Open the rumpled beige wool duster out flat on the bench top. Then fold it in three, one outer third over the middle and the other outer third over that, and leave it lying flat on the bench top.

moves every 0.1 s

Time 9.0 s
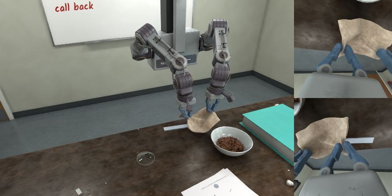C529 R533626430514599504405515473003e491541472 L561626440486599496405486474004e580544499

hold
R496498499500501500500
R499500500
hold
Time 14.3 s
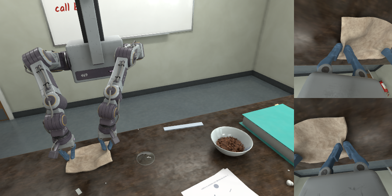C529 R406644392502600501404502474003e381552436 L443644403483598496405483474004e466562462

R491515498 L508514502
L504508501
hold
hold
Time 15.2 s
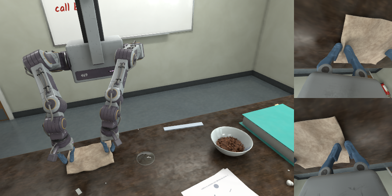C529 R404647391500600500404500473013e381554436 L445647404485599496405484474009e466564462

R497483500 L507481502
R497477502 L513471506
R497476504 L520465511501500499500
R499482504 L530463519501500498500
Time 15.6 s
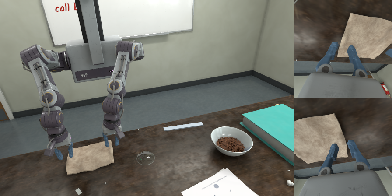C529 R403640392501600500404500473024e380550437 L449638406486599496405485474024e468555464

R500489503 L539464527501500497500
L545465533502500496500
L548466536502500495500
L548466536502500495500
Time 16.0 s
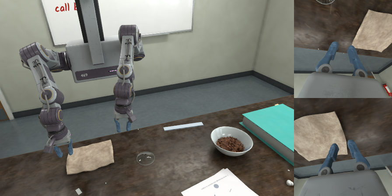C529 R403638392500600500404500473024e379547438 L463627415490599496404489474024e472540470

L548466537502500495500
L548466537502500495500
L549466537502500495500
L548466536503500495500
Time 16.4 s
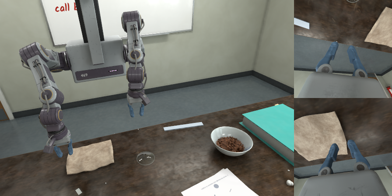C529 R403638392500600500404500473024e379547438 L478616427495600497404495474024e476527480

L547467535503500495500
L541472531502500496500
L533478525502500497500
L521486517
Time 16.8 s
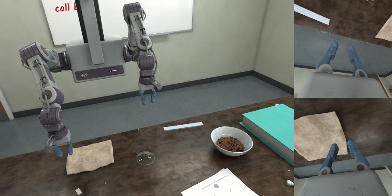C529 R403638392500600500404500473024e379547438 L491607437499600499403499474024e478519490

hold
hold
hold
L501499500500500499500
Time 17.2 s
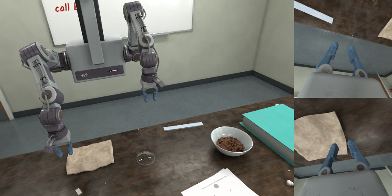C529 R403638392500600500404500473024e379547438 L492606438500600500404500474024e478518491

hold
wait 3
R501500500
hold
hold
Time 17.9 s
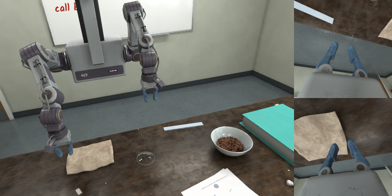C529 R404638392500600500404500473024e379547438 L493606438500600500404500474024e478518491

R502507500
R503514499500499500500
R503519499
R503521499
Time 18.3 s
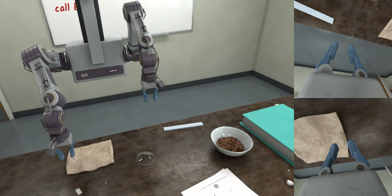C529 R404642392500600500404500473024e380550437 L493606438500600500404500474024e478518491

R501521500
R501519500
R500513500
R500507500
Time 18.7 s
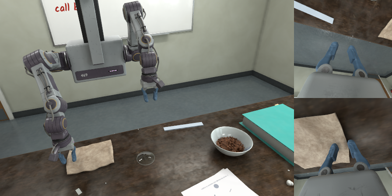C529 R405648392500600500404500472024e381554436 L493606438500600500404500474024e478518491

hold
hold
R500503500500500501476
hold
hold
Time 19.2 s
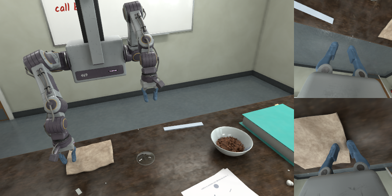C529 R405648392500600500404500472016e381555436 L493606438500600500404500474024e478518491

hold
hold
R499502501500500500500
hold
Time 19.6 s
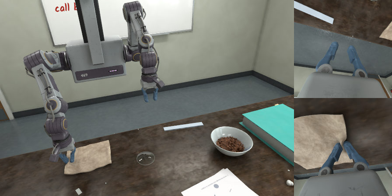C529 R405648392500600500404500472003e382555436 L493606438500600500404500474024e478518491

R499500501
R502492502500500502500
R506482503499500505500
R515475504498500507500
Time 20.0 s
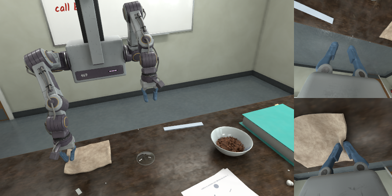C529 R406645392498600499404498472003e382553437 L492606438500600500404500474024e478518491

R522474506497500510500 L500500500
R528481508497500512500
R533490509497500513500
R533500509497500513500
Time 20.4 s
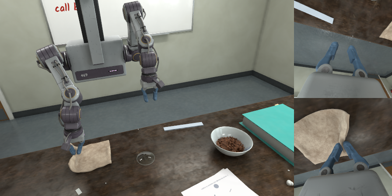C529 R415639395485599496405485473003e392551441 L492606438500600500404500474024e477518491

R531509509496500512500
R527515508497500511500
R522517506497500510500
R516513504
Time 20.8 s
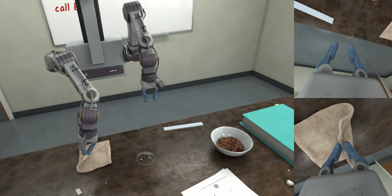C529 R423644397473596493408473473003e405559446 L492606438500600500404500474024e477518491

hold
R503503501
hold
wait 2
R501500500500500500521
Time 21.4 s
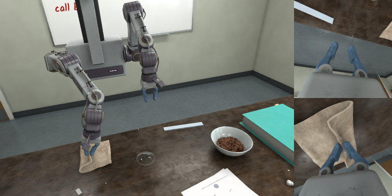C529 R424645398472596492408471473003e408562447 L492606438500600500404500474024e477518491

R501499501
R502499501
R503497501
R507492502501500496500
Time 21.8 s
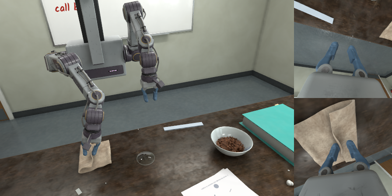C529 R425644398472596492408471473023e408562447 L492606438500600500404500474024e478518491

R513486503502500490500
R518481505504500484500
R524478507505500481500
R531482508506500481500
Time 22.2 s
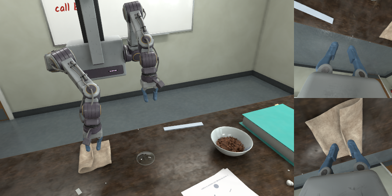C529 R431639400487599496405487473024e403556445 L492606438500600500404500474024e478518491

R536489510505500483500
R537499510
R533506510502500494500
R523507507
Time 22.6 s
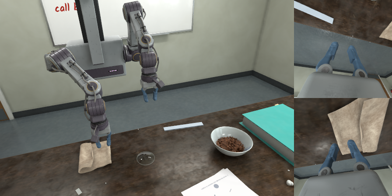C529 R442638403499600500404499472024e403556445 L492606438500600500404500474024e477518491

R513504504
R505502501500500499500
hold
hold
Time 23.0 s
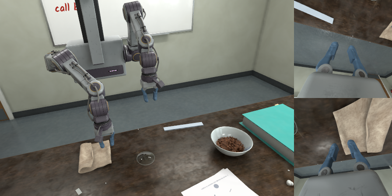C529 R444639403500600500404500472024e404558446 L492606438500600500404500474024e477518491

hold
R499506499500501500500
R499512499500502500500
R499518499
R499520499500502500500
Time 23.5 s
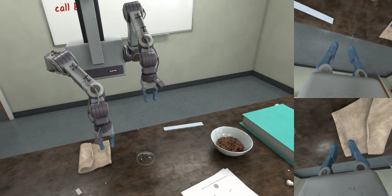C529 R444642403500600500403500474024e405560445 L492606438500600500404500474024e477518491

R500520500
R500518500
R500513500
hold
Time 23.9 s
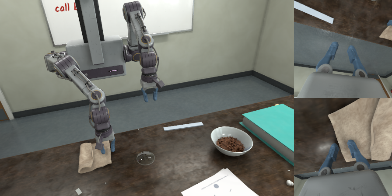C529 R444647403500600500403500475024e405564445 L492606438500600500404500474024e477518491

hold
hold
R500502501500500500477
R500503500
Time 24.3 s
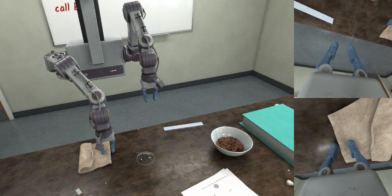C529 R443648403500600500403500475021e405564445 L492606438500600500404500474024e477518491

hold
R501503501
hold
hold
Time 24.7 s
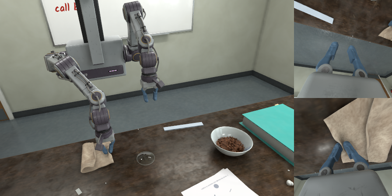C529 R443648403500600500403500475003e406565445 L492606438500600500404500474024e477518491

hold
R500499501
R497492500501500497500
R493483499502500494500
